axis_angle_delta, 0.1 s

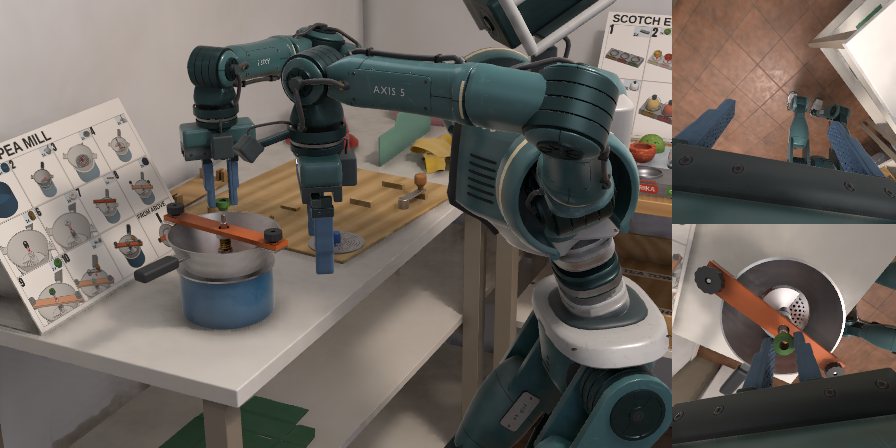R 506 -101 1056, 0 0 -100, -99 -17 0, 23. L 382 303 1136, 0 0 -100, 0 -100 0, 110. Base. Camera 469 1555 1658, -8 -93 -37, -100 9 -3

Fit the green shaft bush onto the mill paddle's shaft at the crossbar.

right position: 0.1 0.1 -0.8; rotation: 0.19 -0.13 -0.97 0.2; gripper: 0.0
left position: 0.0 0.0 0.0
